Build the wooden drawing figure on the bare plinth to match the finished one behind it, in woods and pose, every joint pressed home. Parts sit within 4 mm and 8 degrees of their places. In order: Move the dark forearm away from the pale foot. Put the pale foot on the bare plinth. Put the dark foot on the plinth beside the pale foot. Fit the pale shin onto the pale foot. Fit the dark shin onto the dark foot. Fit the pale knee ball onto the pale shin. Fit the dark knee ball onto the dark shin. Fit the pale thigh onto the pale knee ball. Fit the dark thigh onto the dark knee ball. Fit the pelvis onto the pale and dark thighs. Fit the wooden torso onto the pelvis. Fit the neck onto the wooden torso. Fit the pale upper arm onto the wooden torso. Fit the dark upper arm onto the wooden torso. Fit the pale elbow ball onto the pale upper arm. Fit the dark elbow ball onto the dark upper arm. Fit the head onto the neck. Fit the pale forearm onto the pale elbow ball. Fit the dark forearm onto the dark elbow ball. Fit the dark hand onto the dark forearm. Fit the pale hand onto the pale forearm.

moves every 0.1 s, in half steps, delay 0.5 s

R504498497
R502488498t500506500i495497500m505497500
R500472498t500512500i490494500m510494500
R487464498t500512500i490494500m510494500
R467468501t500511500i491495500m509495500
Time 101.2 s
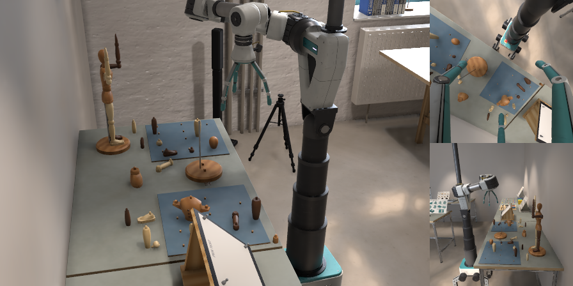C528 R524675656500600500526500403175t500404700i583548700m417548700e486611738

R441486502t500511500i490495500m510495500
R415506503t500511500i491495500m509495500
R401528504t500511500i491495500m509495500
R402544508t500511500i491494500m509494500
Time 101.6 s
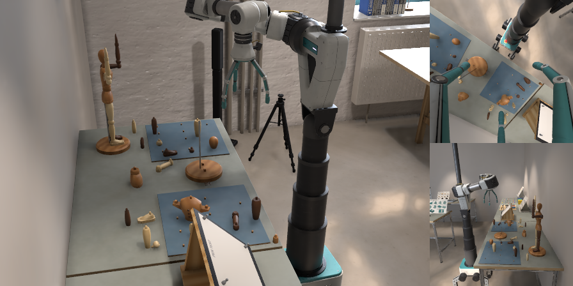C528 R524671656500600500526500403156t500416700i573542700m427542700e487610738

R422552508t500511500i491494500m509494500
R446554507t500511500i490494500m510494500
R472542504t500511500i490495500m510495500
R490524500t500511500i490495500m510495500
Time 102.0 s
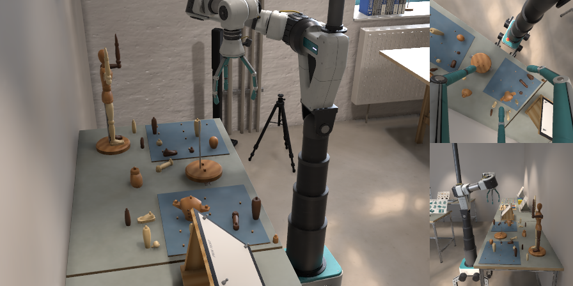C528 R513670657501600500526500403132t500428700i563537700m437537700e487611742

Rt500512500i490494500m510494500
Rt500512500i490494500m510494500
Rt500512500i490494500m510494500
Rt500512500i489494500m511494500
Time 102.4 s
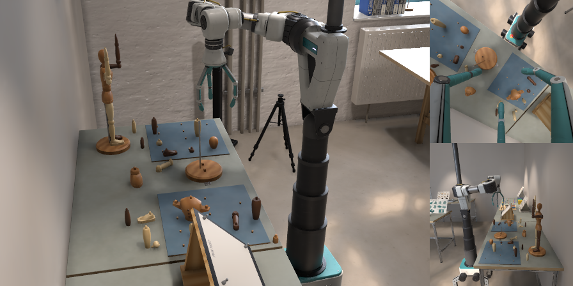C528 R500679658501600500526500403103t500443700i551529700m449529700e487620747

Rt500512500i489494500m511494500
Rt500513500i489494500m511494500
R505498497t500506500i489494500m511494500
R507496496t500505500i495497500m505497500
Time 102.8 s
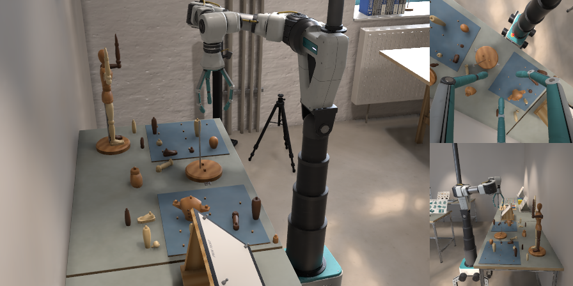C528 R498681658500600500526500403073t500459700i538522700m462522700e487622748

Ri499499499m501499499
Rt500508498i494496498m506496498
Rt500501500i498499500m502499500
hold
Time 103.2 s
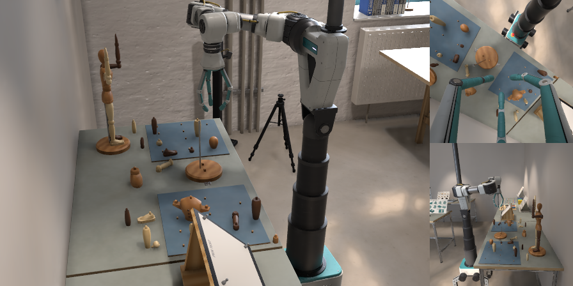C528 R499681658500600500526500403041t500475700i524514700m476514700e487622748

hold
hold
Rt500499500 B503503509
B508509525
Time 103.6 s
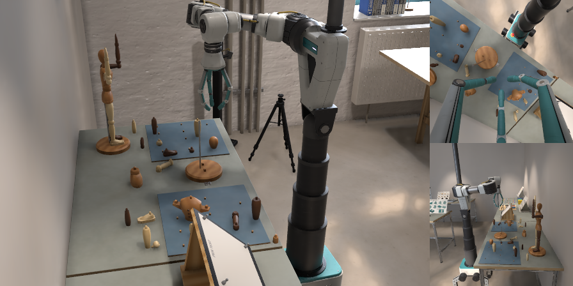C528 R499681658500600500526500403026t500482699i518510699m482510699e487622747

B513515541
B516520553
B519523560
B519523561
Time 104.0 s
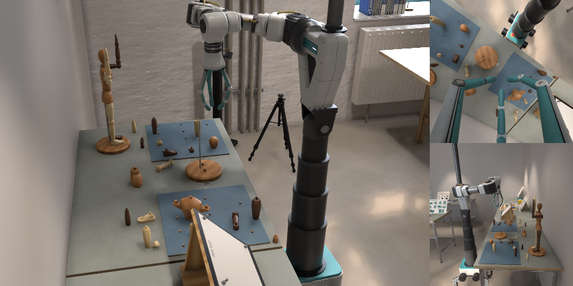C528 R499681658500600500526500403029t500479700i518511700m482511700e487622747

B517520554
B513515542
B508508526
hold
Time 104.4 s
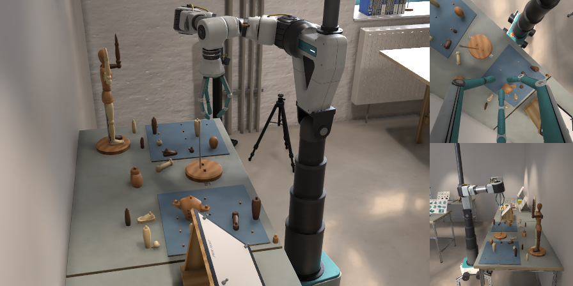C528 R498681637500600500539500408030t500478700i518511700m482511700e476621726

hold
R500498508
hold
hold
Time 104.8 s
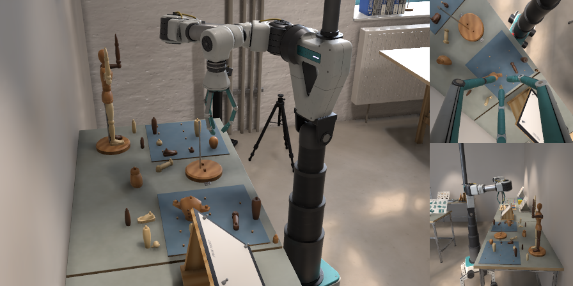C528 R502681611500600501552501414030t500478700i518511700m482511700e465621696

hold
hold
hold
hold
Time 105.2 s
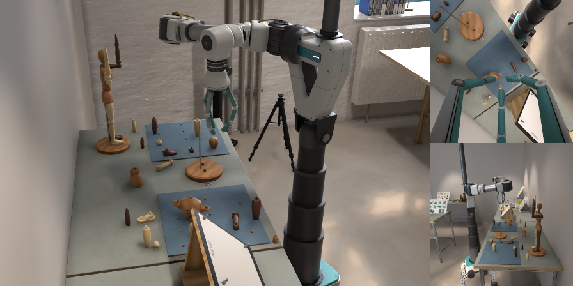C528 R501681613500600500552500415030t500478700i518511700m482511700e464622695

hold
R500488500
R498480498
R480490494
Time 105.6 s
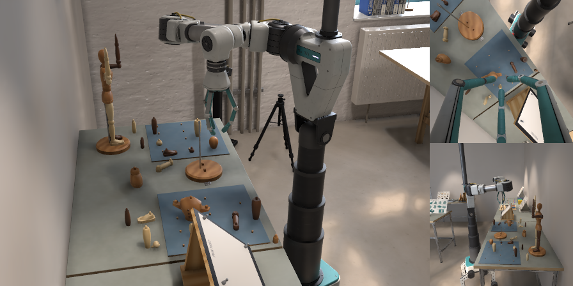C528 R502681611500600500552500415030t500478700i518511700m482511700e464622693

R463512489
R438538486
R421556483
R408570480
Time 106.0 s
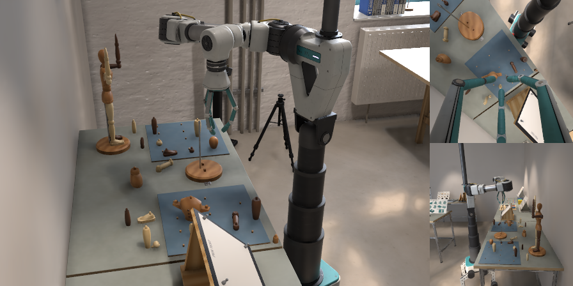C528 R501680612500600500552500415030t500478700i518511700m482511700e464621694

R404578479
R402580479
R402582479
R402582479e502540498
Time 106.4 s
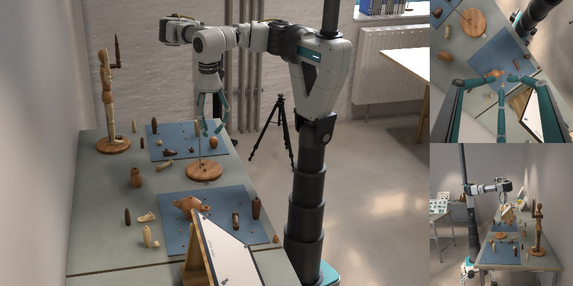C528 R492685610501600500552500415030t500478700i518511700m482511700e464625695

R401584477e502538491
R401584477e503536485
R404584479e504538479
R404584479e505538474
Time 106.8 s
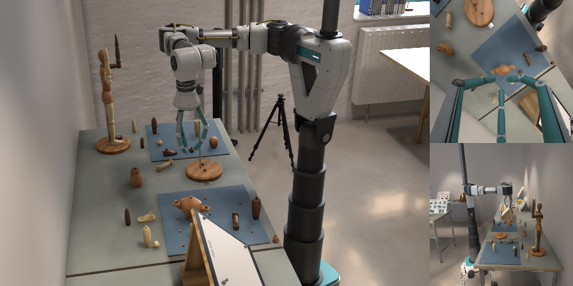C528 R475699606501600500552500415030t500478700i518511700m482511700e464633697

R404584479e506536468
R404586481
R406584478
R410582480
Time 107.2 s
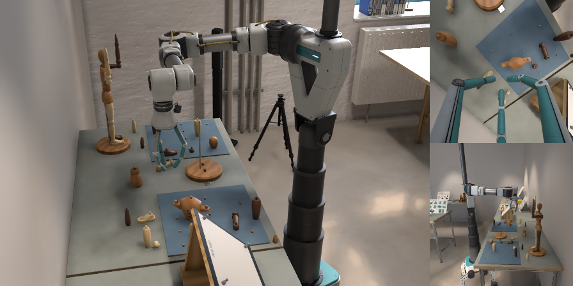C528 R459712603501600501552500415030t500478700i518511700m482511700e464638695

R417580482
R434570485
R453556489
R476532493
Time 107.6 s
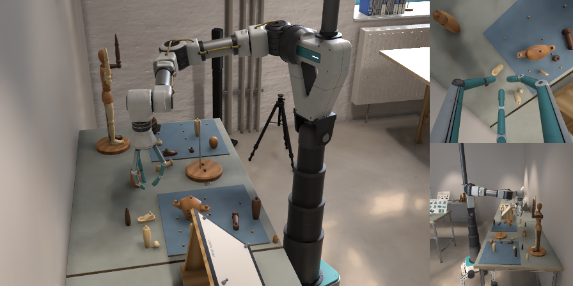C528 R442727600501600500552500415030t500478700i518511700m482511700e465644689

R491514498
hold
hold
hold
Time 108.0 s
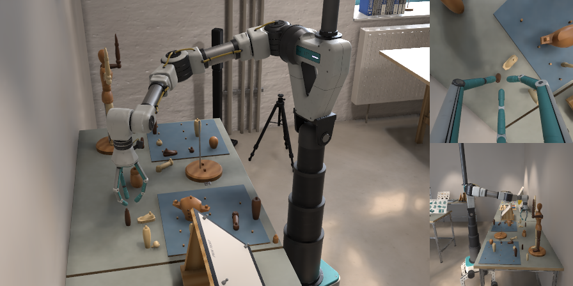C528 R428740597501600500552500415030t500478700i518511700m482511700e468651679

R504516499500500502500t500501500
R504534497
R504546497
R504548497e511518485
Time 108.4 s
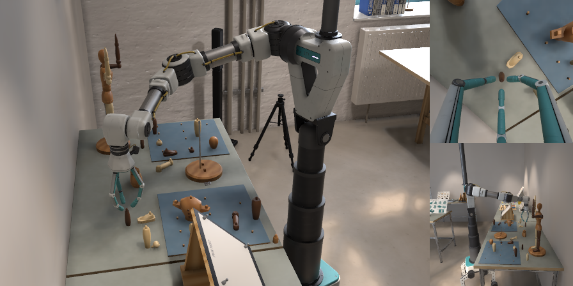C528 R425744596501600500552500415030t500478700i518511700m482511700e469653676

R504542499e512520487
R504538499e512518489
R504532501e510518488
R504526499
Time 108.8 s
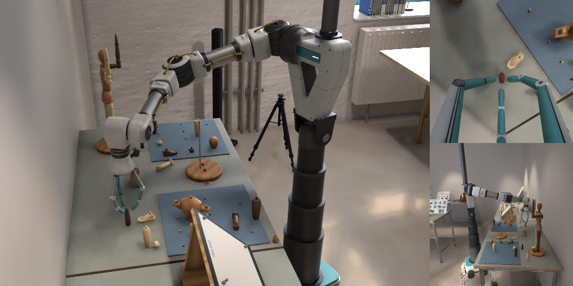C528 R425749596500600500552500415029t500479700i518511700m482511700e470656675

hold
R504504499
hold
hold
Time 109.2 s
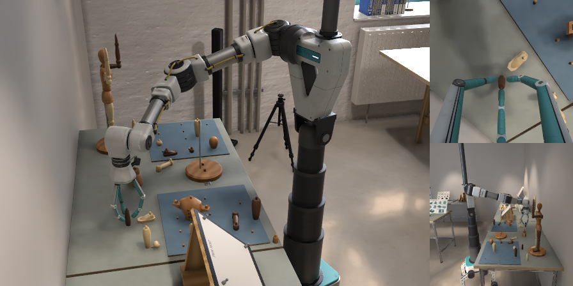C528 R425755596500600500552500415029t500479700i518511700m482511700e471658673

Rt500506500i496497500m504497500
hold
Rt500506500i496497500m504497500
Rt500506500i495498500m505498500
Rt500506500i495498500m505498500
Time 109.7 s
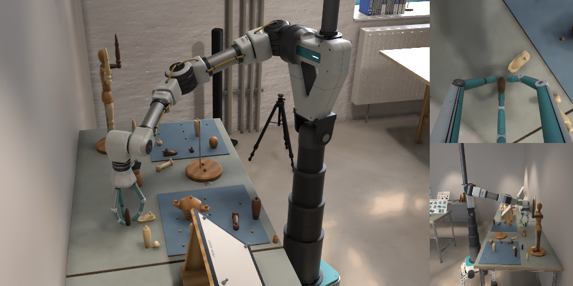C528 R425758596500600500552500415029t500479700i518511700m482511700e472660672

Rt500502499i498499499m502499499
Rt500506497i492495496m508495496
Rt500511495i485491493m514491493
Rt500514495i482489493m518489493
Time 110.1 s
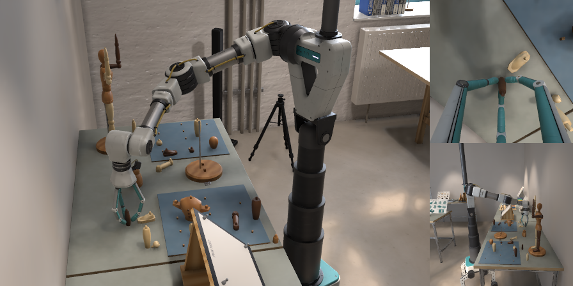C528 R425758596500600500552500415018t500486700i514508700m486508700e472660672

Rm517490493
Ri483489493
hold
hold
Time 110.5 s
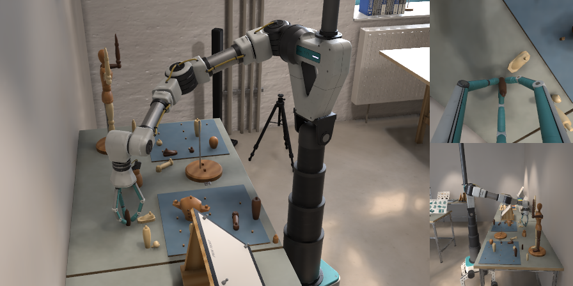C528 R425758596500600500552500415015t500488699i513508699m487507699e472660672

R505478503
R506460509
R515448532498502500500
R524452558496502501500
R534464589496502499500
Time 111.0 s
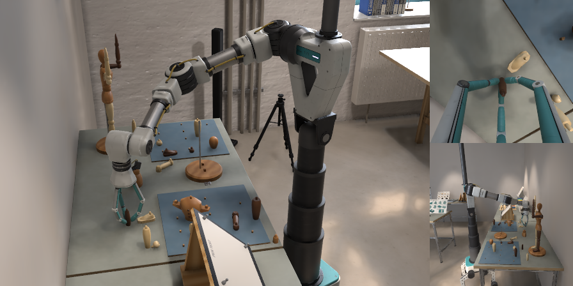C528 R425758596500600500552500415014t500489699i513508699m488507699e472660672

R543474610494500499500e482484640
R549488621493500497500
R549500623493500497500
R548514615495500497500
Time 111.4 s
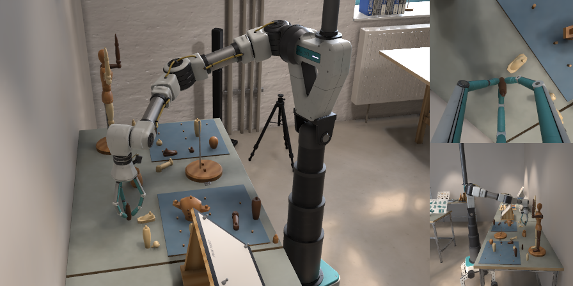C528 R427752599499600500552500415014t500489699i513508699m488507699e470657676

R541520600495500497500
R531528571m518491494
R521528545
R513522522500500498500
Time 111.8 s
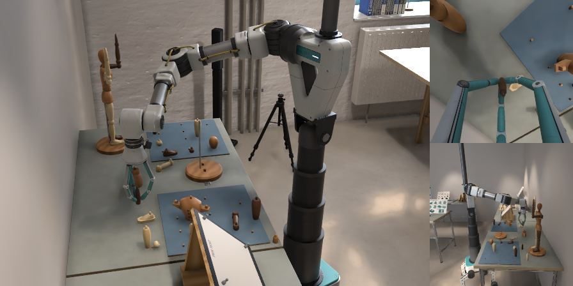C528 R433749617499600496552497414014t500489699i513508699m488507699e467655701

hold
hold
R504498499
hold
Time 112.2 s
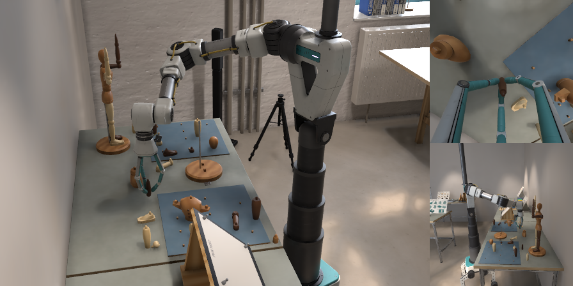C528 R440753634501600493552493415014t500489699i513507699m488507699e470656722

hold
R502500500
R504504497
R504508497498500500500
R504512497
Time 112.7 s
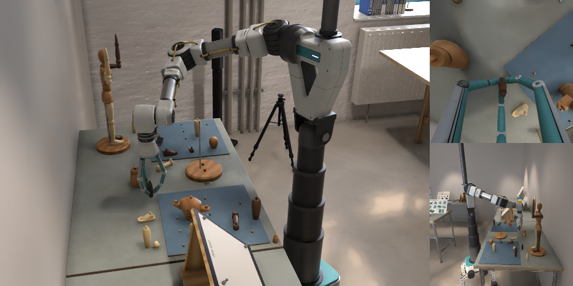C528 R441755635501600493551493415014t500489699i513507699m488507699e471656723

R502510500
R502508500
R502506500
R504506499
R504504499
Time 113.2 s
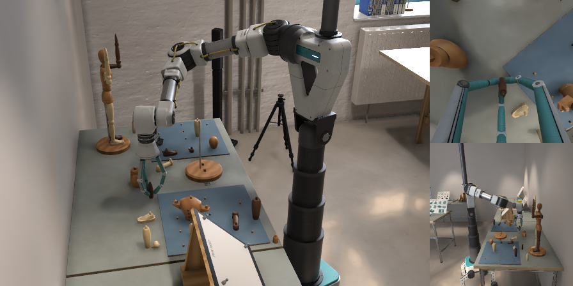C528 R441756634501600492551493415014t500489699i513507699m488507699e471657723

hold
hold
Rt500509497i487492495m512493495
Rt500503499i496498499m504498499
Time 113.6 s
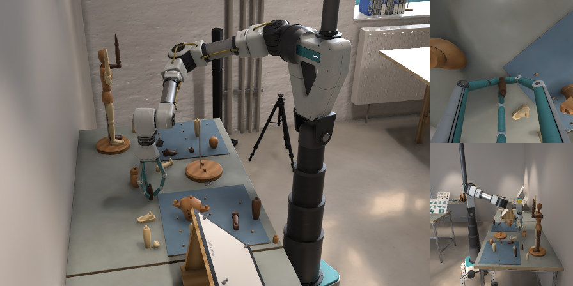C528 R441758634501600492551492415014t500489699i513507699m488507699e471658722

Rt500499500i501500500m499500500
Rt500499500i501501500m499501500
Rt500498500i501501500m499501500
Rt500498500i502501500m498501500
Rt500493500i505503500m495503500
Rt500488500i510505500m491505500
Rt500489500i508504500m492505500
Rm495503500
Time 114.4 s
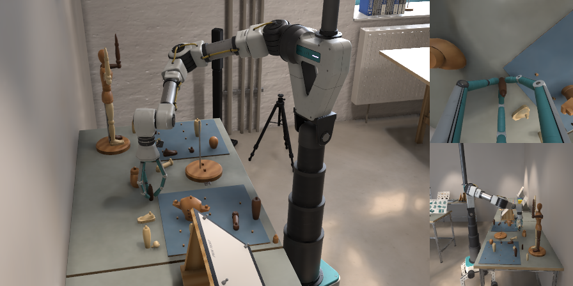C528 R441759634501600492551492415018t500487699i515508699m486508700e471658722

Ri501501500
hold
hold
hold
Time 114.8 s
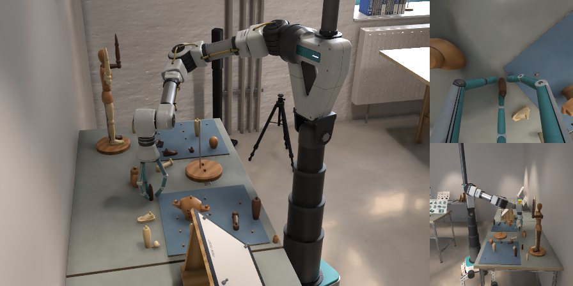C528 R441759634501600492551492415031t500479699i520511699m481511700e471658722

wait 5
R502496500
R502492500
R502472500500506500500
R504450499500518500500e496478511
R505434497502544498500e494470509
R505430495503566495500
R499434494505580493500
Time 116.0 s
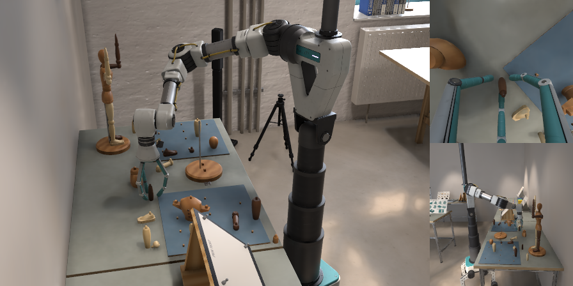C528 R441759634501600492551492415043t500472699i524514700m476514700e471658722

R489442494505586493500
R473456497505588495500
R461470500505588495500
R454484503505588497500
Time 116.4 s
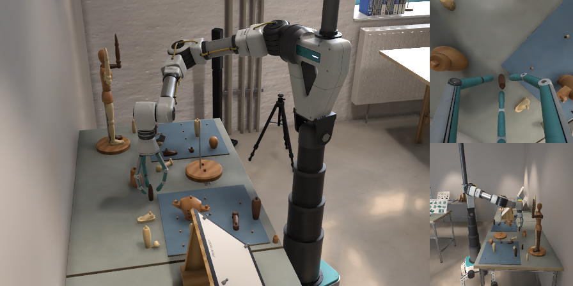C528 R441751634500600492537492408043t500472699i524514700m476514700e470655724

R450492504505588497500e496500478
R448496506505588497500e496500478
R448498506504588497500e495502476
R449502508504588499500e498508478
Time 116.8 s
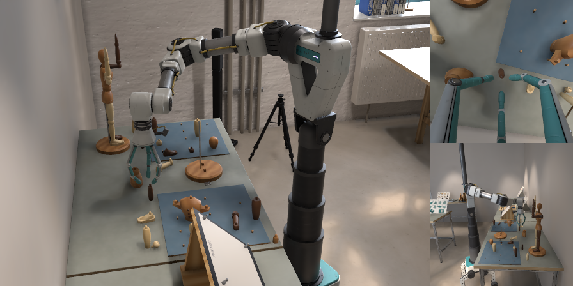C528 R438742634501600494487494401043t500472699i524514700m476514700e469652723

R447504511504588499500e497508476
R445506509504588501500e496508470
R445508509504586501500
R449512508504574501500
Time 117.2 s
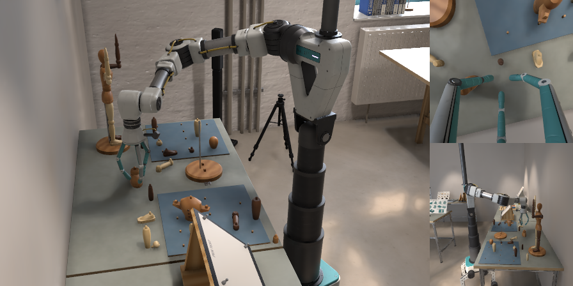C528 R429741635501600497439498421043t500472699i524514700m476514700e469652719

R459514508502560502500
R475510505502536502500
hold
R500498500
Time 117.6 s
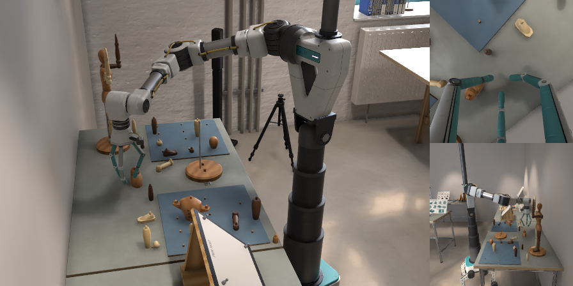C528 R417742637501600499405501469043t500472699i524514700m476514700e468654713

hold
hold
hold
B499504500
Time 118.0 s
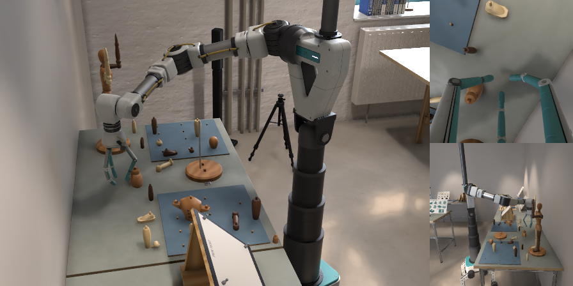C528 R412745638501600501400501495043t500472699i524514700m476514700e467655710

B498515500
B496529500
B493541499
B492551499
R510492490500500502500 B491557499
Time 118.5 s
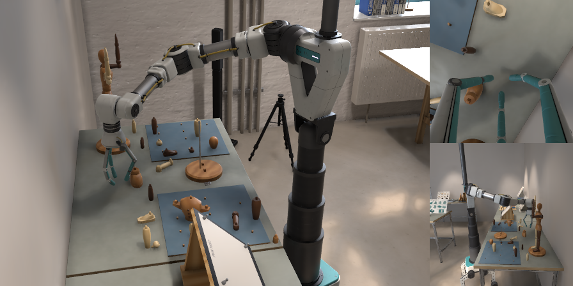C528 R412745638501600501400501495043t500472699i524514700m476514700e468655709

B490559499
R502498502 B490557500
B492552500
B493543500
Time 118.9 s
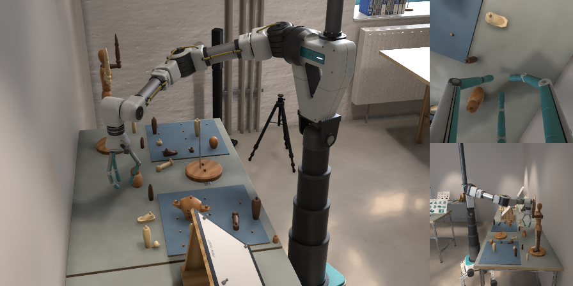C528 R420745629501600500400501496043t500472699i524514700m476514700e479655696

B495532500
B497520500
hold
hold
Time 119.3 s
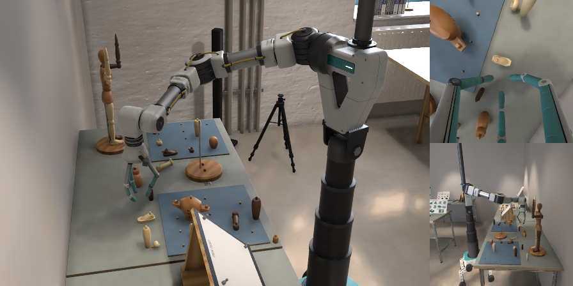C528 R436744609500600501400500496043t500472699i524514700m476514700e492655681

hold
hold
hold
hold
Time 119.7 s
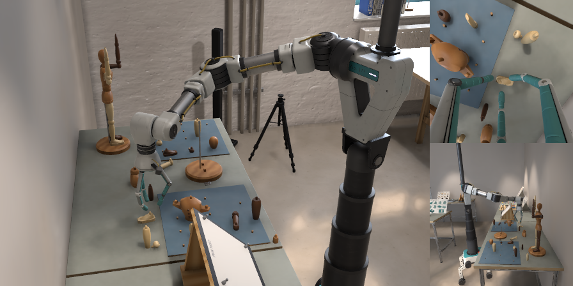C528 R446744598500600501400500496043t500472699i524514700m476514700e502655671

hold
hold
hold
hold
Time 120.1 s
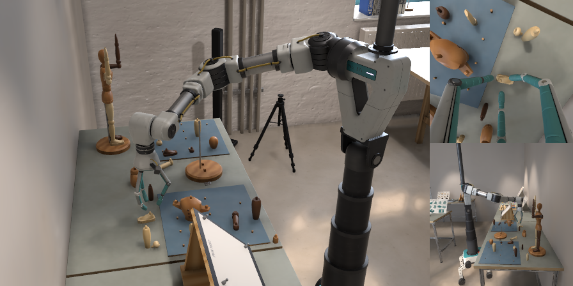C528 R445745600501600500400501496043t500472699i524514700m476514700e502655671

R502484500
R498474500500502500500
R488476500500516500500
R476490501500534500500
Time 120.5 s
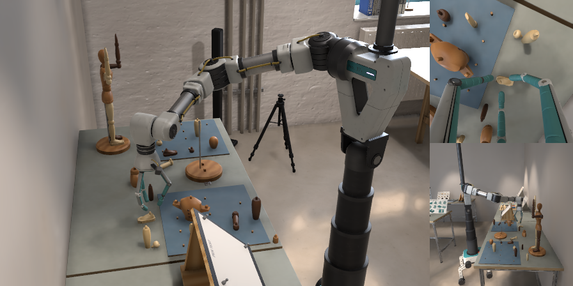C528 R446745599500600500400500496043t500472699i524514700m476514700e502655670

R468506502500552500500
R466518505500566502500
R471526506500574502500
R475532507500576502500e503516473
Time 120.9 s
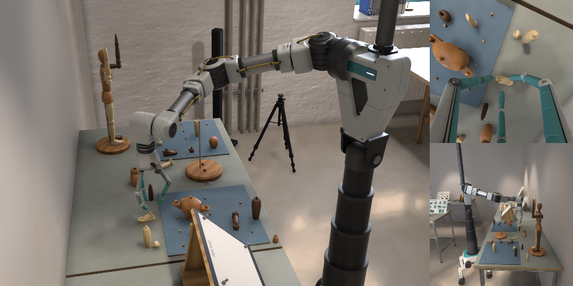C528 R445742599500600500400500497043t500472699i524514700m476514700e502654670

R485538507500572502500
R493540506500562502500
R499528504500540502500
hold
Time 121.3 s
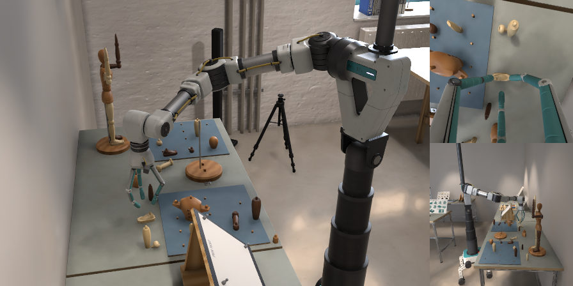C528 R439744600501600500404500528043t500472699i524514700m476514700e502656666

hold
R504498499500502500500
hold
hold
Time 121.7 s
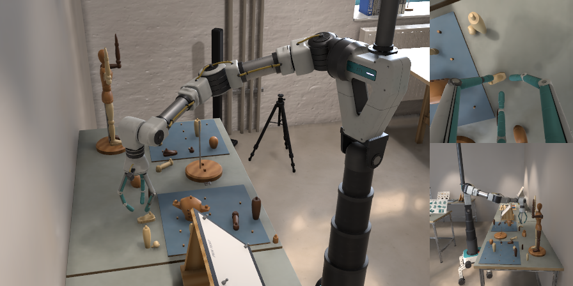C528 R436750601500600500421500561043t500472699i524514700m476514700e502659663

hold
R504512499i499500500m500499500
R506530499
R506542499
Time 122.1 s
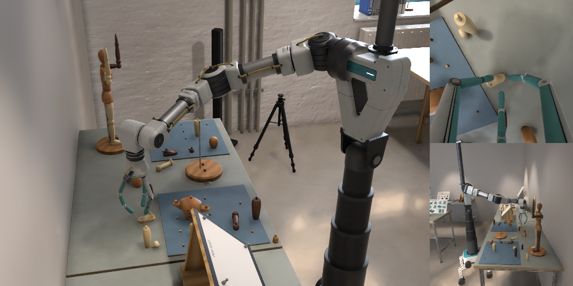C528 R436752601500600500427500568043t500472699i524514700m476514700e502660663

R504540499
R502532500
R504524499
R504514501
hold
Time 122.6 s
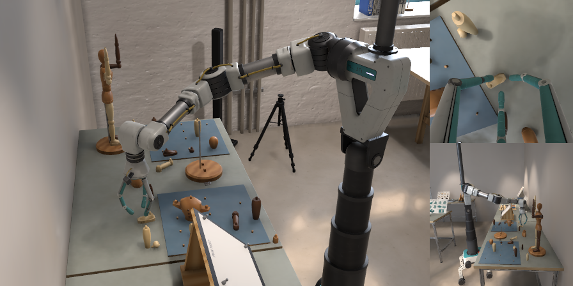C528 R436754601500600500427500568042t500472699i524514700m476514700e503661662

hold
R504498499
hold
hold
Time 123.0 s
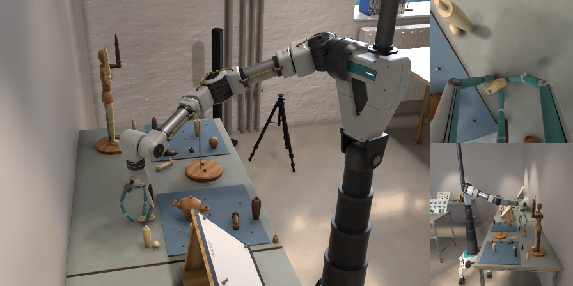C528 R436761601500600500427500568042t500472699i523514700m476513700e504664660

hold
hold
R504494499
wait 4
Rt500504500i496497500m505498500
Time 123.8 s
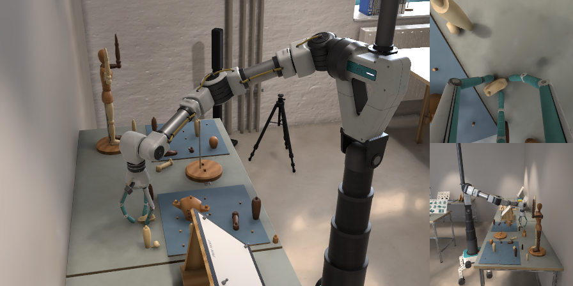C528 R436762601500600500427500568042t500472699i523514700m476513700e504664660

hold
Rt500504500i496497500m505497500
Rt500504500i496498500m505497500
Rt500504500i496498500m505497500
Rt500499500i496498500m501499500
Rt500501500i498499500m503498499
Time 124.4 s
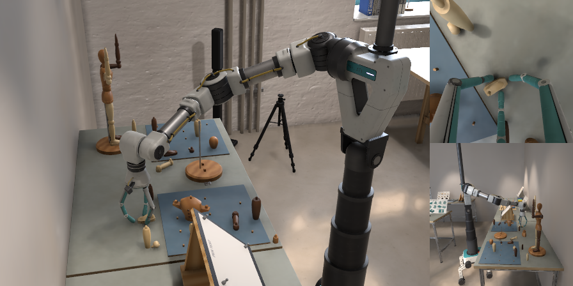C528 R436762601500600500427500568037t500475699i521512700m479512700e504664660

Rt500506498i494496497m508495497
Rt500511497i490494496m513492495
Rt500512496i488493495m515491494
Rm514490495
